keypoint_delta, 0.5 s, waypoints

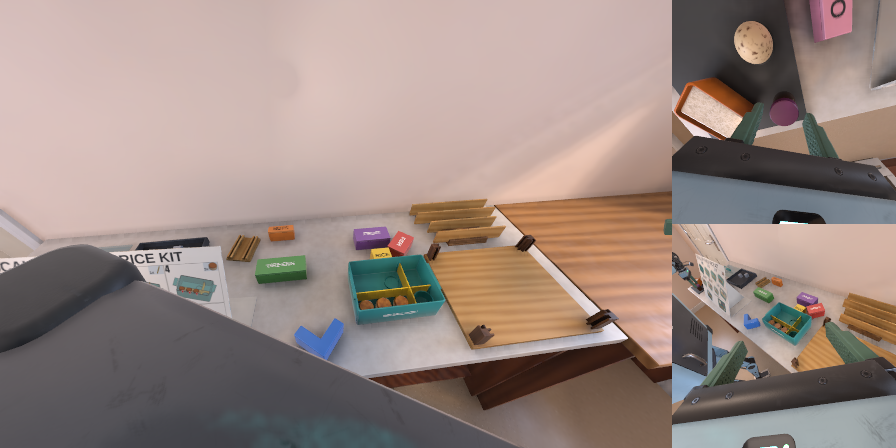R 411 201 161, -70 50 51, 59 0 81, 110. L -773 521 105, 0 100 0, 92 0 -39, 56. Base. Camera 1445, 0 68 73, 100 0 0

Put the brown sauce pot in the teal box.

R500500500 L500519500491499503508499496 B500500500
